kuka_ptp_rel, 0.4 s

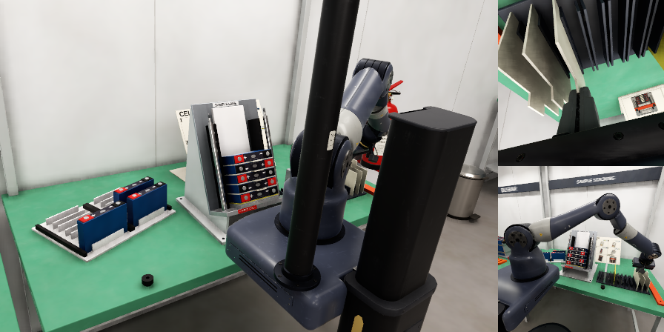R joints 67 75 46 39 52 92, 426 -570 126, 54 -1 -84, 3 100 0, 2. Torso joints 589. Base. Camera -484 636 704, 71 -58 -40, -60 -80 8

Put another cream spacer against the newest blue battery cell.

PTP_REL {A1 0.08, A2 -0.73, A3 0.60, A4 -0.06, A5 0.14, A6 0.04}
GRIP(0.0)
